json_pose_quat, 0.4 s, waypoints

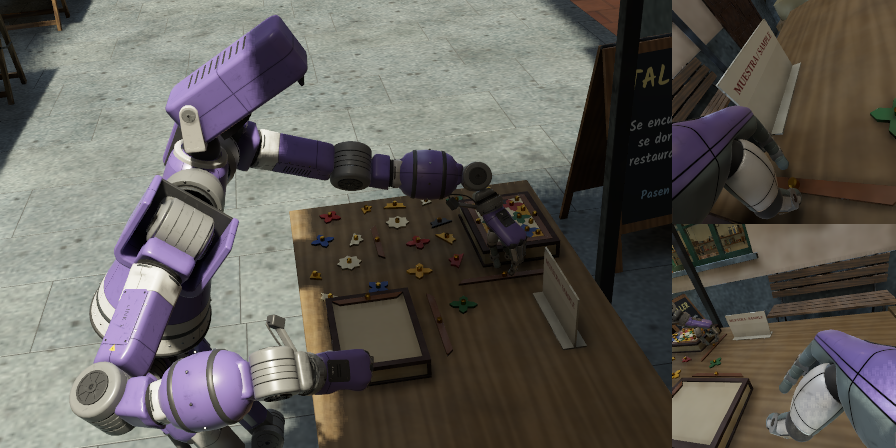R 335 -346 212, -5 71 -71, 100 6 0, 15, tips 15 26 124, 15 68 125, 6 44 74, -10 40 66. L 671 192 32, -1 0 -100, -67 74 0, 14, tips 15 -26 124, 15 -67 125, 6 -43 74, -10 -40 66. Base. Camera 438 -1413 1135, -8 85 -51, 100 4 -9
{"right": {"position": [0.335, -0.346, 0.212], "rotation": [0.280, -0.631, -0.674, -0.263], "gripper": 0.015, "thumb": [0.015, 0.026, 0.124], "index": [0.015, 0.068, 0.125], "middle": [0.006, 0.044, 0.074], "ring": [-0.010, 0.040, 0.066]}, "left": {"position": [0.671, 0.192, 0.032], "rotation": [0.003, 0.361, -0.933, 0.000], "gripper": 0.014, "thumb": [0.015, -0.026, 0.124], "index": [0.015, -0.067, 0.125], "middle": [0.006, -0.043, 0.074], "ring": [-0.010, -0.040, 0.066]}, "base": [0.000, 0.000, 0.000]}

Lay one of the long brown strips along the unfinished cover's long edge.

{"right": {"gripper": 0.014, "ring": [-0.010, 0.040, 0.065]}, "left": {"position": [0.672, 0.192, 0.021], "rotation": [-0.001, 0.364, -0.931, 0.001], "thumb": [0.016, -0.026, 0.124]}}
